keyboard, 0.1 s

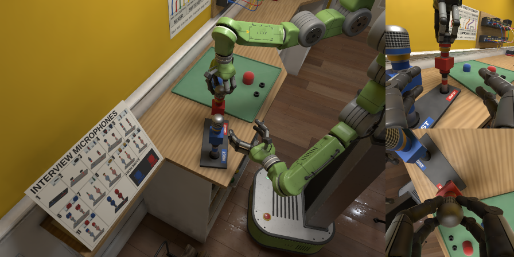R 109 716 804, 0 100 0, -73 0 69, 18, tips 19 -16 146, 18 17 146, -18 17 146, -18 -17 146. L 197 788 668, -45 0 90, 90 0 45, 97, tips 18 56 147, 18 -57 147, -18 -56 147, -18 56 147. Base. Camera 946, 0 76 65, 100 0 0

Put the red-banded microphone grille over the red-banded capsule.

R> f1 s1 x15 L> x1
